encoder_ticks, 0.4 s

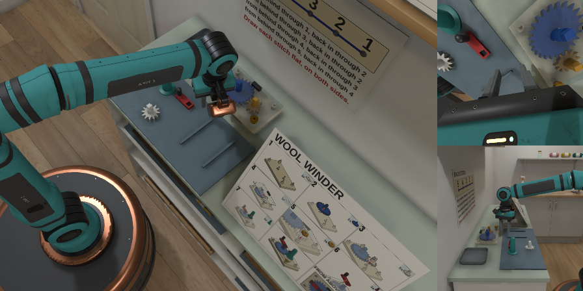R joints -12 -4 107 3 76 102, 598 130 74, -2 5 -100, 100 0 -2, 40. Base. Camera 410 -445 1001, 16 41 -90, 96 -28 4
1908,2007,3270,2085,2917,3204,40,0,0,2048

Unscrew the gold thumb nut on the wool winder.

1986,2094,3159,2052,2937,3635,40,0,0,2048
